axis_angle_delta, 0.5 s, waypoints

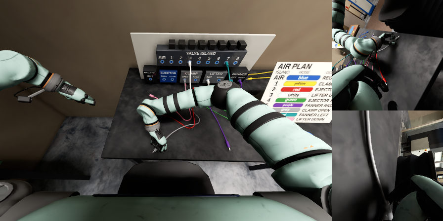R 244 46 1, -40 30 -87, -61 -80 0, 4, tips 14 26 91, 15 50 92, 6 36 63. L 393 334 162, 21 5 -98, 17 98 8, 11, tips 14 -23 90, 14 -56 91, 5 -36 62. Base. Head 0 52. Camera 112 3 544, 54 0 -84, 0 -100 0

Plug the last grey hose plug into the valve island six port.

right position: 0.0 0.0 -0.1; rotation: 0.60 -0.65 0.46 0.3; gripper: 0.0; thumb: 0.0 0.8 -0.4; index: 0.1 -0.7 -0.4; middle: 0.0 0.0 -0.5
left position: 0.0 0.0 0.0; rotation: 0.24 -0.23 -0.94 0.7; gripper: 1.0; thumb: 0.0 0.1 0.0; index: 0.0 0.0 0.0; middle: 0.0 0.0 0.0
base: 0.0 0.1 0.0
head: 0.7 0.1
